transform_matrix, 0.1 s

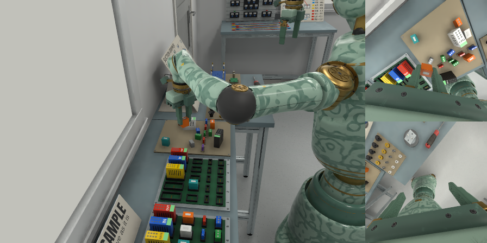R 393 -123 304, 0 0 -100, 0 -100 0, 110. L 481 443 126, 2 0 -100, -18 -98 0, 27. Base. Camera -103 999 621, 62 -58 -53, -71 -70 -6
right matrix: 1.000 0.000 -0.003 0.393 0.000 -1.000 0.001 -0.123 -0.003 -0.001 -1.000 0.304; gripper: 0.110
left matrix: 0.983 -0.182 0.016 0.481 -0.182 -0.983 -0.004 0.443 0.016 0.001 -1.000 0.126; gripper: 0.027
base: 0.000 0.000 0.000

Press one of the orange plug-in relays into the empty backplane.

right matrix: 1.000 0.000 -0.001 0.393 0.000 -1.000 0.000 -0.122 -0.001 0.000 -1.000 0.304
left matrix: 0.900 -0.436 0.005 0.432 -0.436 -0.900 -0.004 0.464 0.007 0.001 -1.000 0.124; gripper: 0.000
